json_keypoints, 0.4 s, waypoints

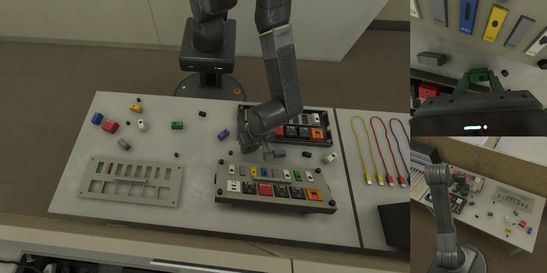R 567 202 754, 1 0 -100, 37 -93 0, 44. Base. Camera 843 76 1430, -41 -6 -91, -10 99 -2
{"arm": {"points": [566.5, 202.0, 873.8, 555.3, 231.3, 753.7, 579.0, 172.1, 753.9]}, "base": [0.0, 0.0, 0.000]}

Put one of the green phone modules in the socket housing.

{"arm": {"points": [562.2, 207.9, 922.5, 552.6, 231.4, 802.3, 573.1, 183.9, 802.6]}, "base": [0.0, -0.1, 0.000]}
